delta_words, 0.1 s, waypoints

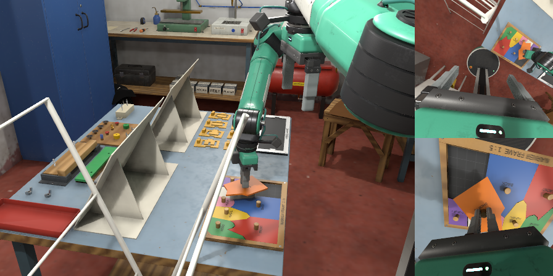R 115 671 1029, 0 100 -1, 14 -1 -99, 13. L 175 263 722, 0 100 0, -13 0 99, 110. Base. Camera 735, 0 45 89, 100 0 0

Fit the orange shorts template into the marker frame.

R right 47 down 6 away 30 cw 30 tipright 1 close 13 L near 1 tipaway 0 B500500500
